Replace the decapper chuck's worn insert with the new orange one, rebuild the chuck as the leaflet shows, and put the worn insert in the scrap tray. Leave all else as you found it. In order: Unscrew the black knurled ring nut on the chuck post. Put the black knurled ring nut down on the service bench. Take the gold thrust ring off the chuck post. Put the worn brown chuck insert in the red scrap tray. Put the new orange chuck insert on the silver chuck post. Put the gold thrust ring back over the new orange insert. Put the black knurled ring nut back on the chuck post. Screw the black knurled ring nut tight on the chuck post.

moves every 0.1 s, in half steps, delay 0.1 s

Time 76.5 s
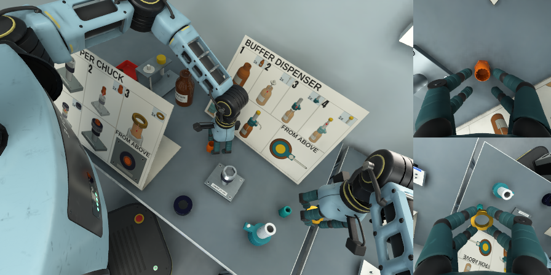C558 R577623278500600500401500512014t519485629i519515629m481515630r481485629e542555211 L529665343500600500482500598024t519520632i519480632m481479631r481521631e471575379

Ri504478489m504477489r504523489 L496502499500502500500t500493496i500513495m500510496r500490496
Ri504478489m504477489r504523489 Lt500486493i500522489m500518491r500482491
Ri504478489m504477489r504523489 Lt500481492i500527486m500524488r500476488
Ri504478489m504477488r504523488 Li500527486
Ri504478489m504477488r504523488 Lt500481492i500528486m500514493r500487493
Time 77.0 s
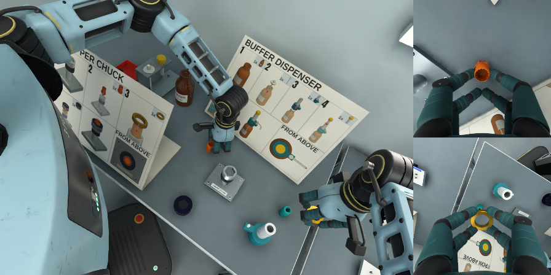C558 R577623278500600500401500512014t519485629i519515629m481515630r481485629e542555211 L529665343500600500483500598019t519518630i519483631m481494625r481505626e471575379

Ri504478489m504477489r504523489
Ri504478489m504477489r504523489 L498496500m500513494
Ri504478489m504477489r504523489 L498478498
Ri504478489m504477489r504523489 L501452496500502500500
Ri504478489m504477488r504523488 L506420481500512498500
Ri504478489m504477488r504523488 L511398463500522500500
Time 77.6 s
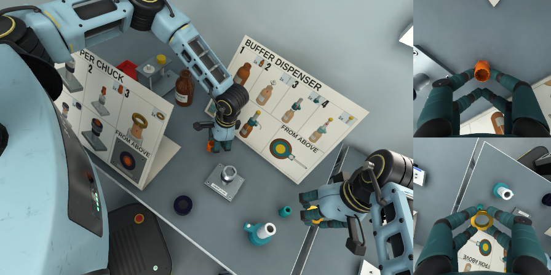C558 R577623278500600500401500512014t519485629i519515629m481515630r481485629e542555211 L530661343500600500483500599018t519517630i519483631m481494626r481505626e470572380

Ri504478489m504477489r504523489 L515400446500532500500
Ri504478489m504477489r504523489 L517416432500540500500
Ri504478489m504477489r504523489 L519436424500544500500
Ri504478489m504477488r504523488 L521448423500546500500
Ri504478489m504477488r504523488 L523452421500546500500
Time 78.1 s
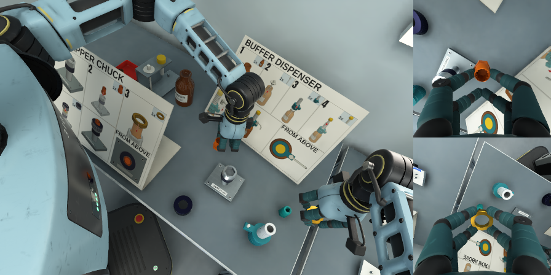C558 R577623278500600500401500512014t519485629i519515629m481515630r481485629e542555211 L533643331500600500508500600018t519517630i519483631m481494626r481505626e475565374

Ri504478489m504477489r504523489 L525454421500546500500
Ri504478489m504477489r504523489 L523460421500546500500
Ri504478489m504477489r504523489 L522472427500544500500
Ri504478489m504477488r504523488 L516492440500536500500
Ri504478489m504477488r504523488 L511512455500526500500
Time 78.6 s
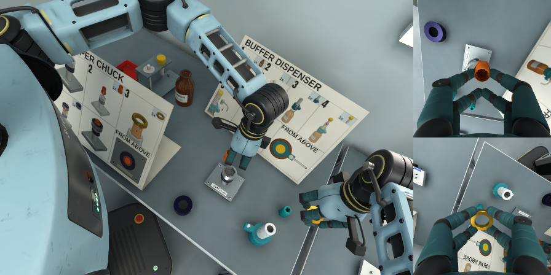C558 R577623278500600500401500512014t519485629i519515629m481515630r481485629e542555211 L539635315499600500540500592018t519517630i519483631m481494626r481505626e483564363

Ri504478489m504477489r504523489 L505522474498516498500
Ri504478489m504477489r504523489 L500524490
Ri504478489m504477489r504523489 L496522499
Ri504478489m504477488r504523488 L495518503500500500500
Ri504478489m504477488r504523488 L495512503
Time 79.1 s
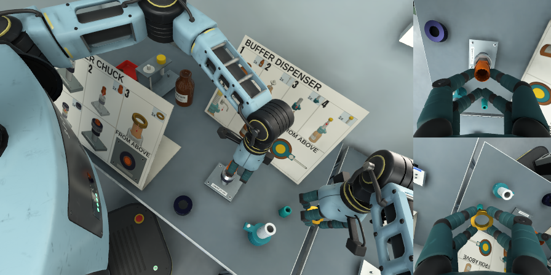C558 R577623278500600500401500512014t519485629i519515629m481515630r481485629e542555211 L540640310500600500549500587018t519517630i519483631m481494626r481505626e485567360

Ri504478489m504477489r504523489
Ri504478489m504477489r504523489
Ri504478489m504477489r504523489
Ri504478489m504477488r504523488
Ri504478489m504477488r504523488
Ri504478489m504477488r504523488 L498500500
Ri504478489m504477489r504523489 L498502500
Ri504478489m504477489r504523489 L498506500500502500500
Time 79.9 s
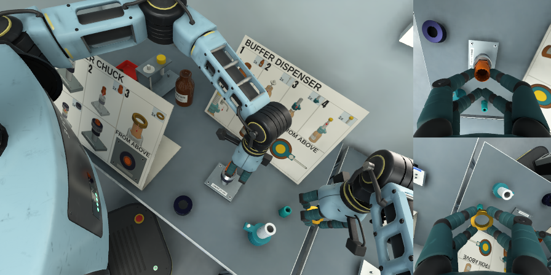C558 R577623278500600500401500512014t519485629i519515629m481515630r481485629e542555211 L540641310499600500548500587018t519517630i519483631m481494626r481505626e485568360

Ri504478489m504477489r504523489 L496506499
Ri504478489m504477488r504523488 L496508499
Ri504478489m504477488r504523488 L496508499500502498500
Ri504478489m504477489r504523489 L496510499
Ri504478489m504477489r504523489 L498512500
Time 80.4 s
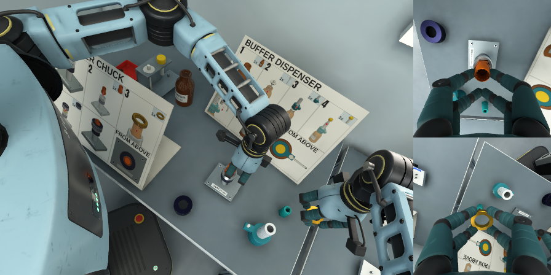C558 R577623278500600500401500512014t519485629i519515629m481515630r481485629e542555211 L540643310500600500550500587018t519517630i519483631m481494626r481505626e485568360

Ri504478489m504477489r504523489 L498512502
Ri504478489m504477488r504523488 L498512502
Ri504478489m504477488r504523488 L498512502
Ri504478489m504477488r504523488 L498514502
Ri504478489m504477489r504523489 L498512502
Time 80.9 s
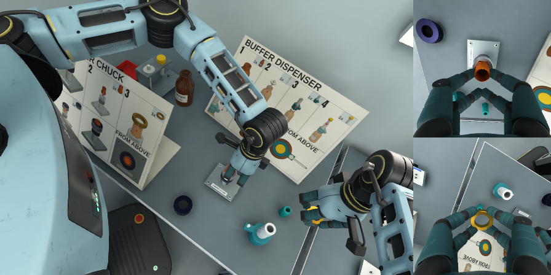C558 R577623278500600500401500512014t519485629i519515629m481515629r481485629e542555211 L540646310500600500550500587018t519517630i519483631m481494626r481505626e485570360

Ri504478489m504477489r504523489
Ri504478489m504477489r504523489
Ri504478489m504477488r504523488
Ri504478489m504477488r504523488
Ri504478489m504477488r504523488
Ri504478489m504477489r504523489 Lt500485495i500523490m500511495r500489495
Ri504478489m504477489r504523489 Lt500494498i500509497m500504498r500496498
Ri504478489m504477489r504523489 Lt500501500i500499500m500499500r500501500
Ri504478489m504477488r504523488 L498502502t500503500i500497500m500497500r500503500
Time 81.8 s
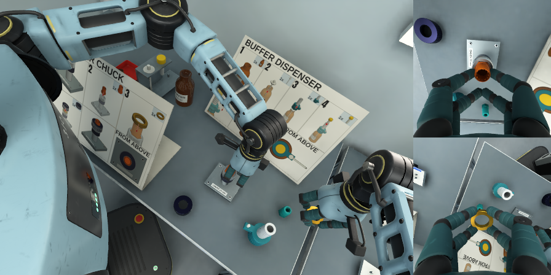C558 R577623278500600500401500512014t519485629i519515629m481515630r481485629e542555211 L540646310500600500550500587020t519518630i519482631m481494627r481506627e486570359

Ri504478489m504477488r504523488 L498498502t500505500i500495500m500495500r500504500
Ri504478489m504477488r504523488 L496478501t500517500i500484500m500480503r500520503
Ri504478489m504477489r504523489 L491456502t500522500i500478500m500471504r500529504
Ri504478489m504477489r504523489 L467440504498496500500t500516501i500482500m500473504r500527504e483462523
R493498503i504478489m504477489r504523489 L436438506498494500500m500481502r500519502e470452541
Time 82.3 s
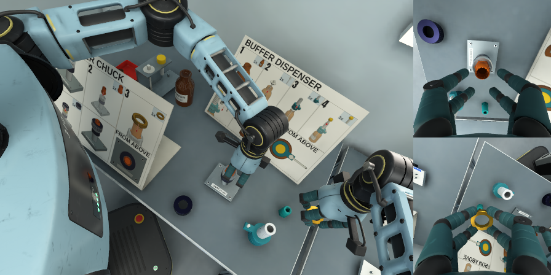C558 R577623278500600500401500512014t519485629i519515629m481515630r481485629e542555211 L539641311500600500549500587059t519539631i519463631m481470630r481530630e484567361

R481502515i504478489m504477488r504523488 L400456503500490502500i500496500
R463508534i504478489m504477488r504523488 L378478499500488502500r500505500
R438516555i504478489m504477488r504523488 L374508476500486502500
R419522572i504478489m504477489r504523489 L383528451500484502500
R405524580i504478489m504477489r504523489 L400548426500486502500m500499500
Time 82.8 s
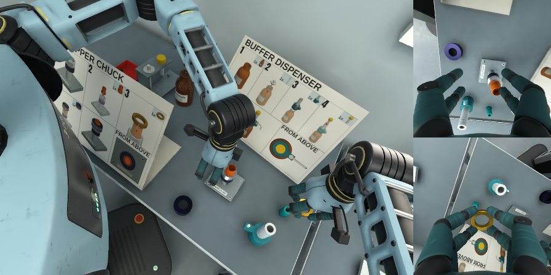C558 R569625285500600500401501512014t519485629i519515629m481515630r481485629e543554215 L517638307501600500542500591065t519540631i519460631m481460631r481540631e478560369

R399524582i504478489m504477488r504523488 L419564413500486502500
R397526582i504478489m504477488r504523488 L440580419500490502500
R396528584i504478489m504477488r504523488 L457588437500492502500
R400532585i504478489m504477489r504523489e496502587 L473582462
R406532584i504478489m504477489r504523489 L483566481
